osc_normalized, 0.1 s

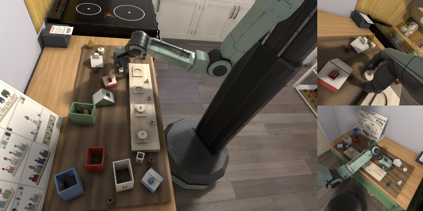R 478 -361 35, 0 0 -100, 2 -100 0, 55, tips 19 19 149, 31 93 150, 8 93 150, -13 49 80. Base. Camera 765 324 695, -41 -47 -78, -86 49 15

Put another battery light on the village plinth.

[0.000, 0.000, 0.000, 0.000, 0.000, 0.000, 0.14, 0.000, 0.028, 0.000, 0.000, -0.025, 0.000, 0.000, -0.025, 0.000, 0.000, 0.000, 0.000, 0.000, 0.000, 0.000]
